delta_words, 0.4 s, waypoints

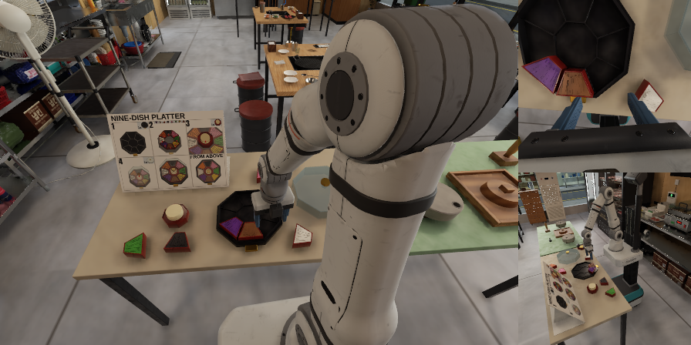R 36 589 385, -1 100 0, 97 1 25, 74. Base. Camera 1486, 0 70 71, 100 0 0

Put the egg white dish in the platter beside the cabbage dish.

R right 104 down 8 near 18 cw 28 B500500500
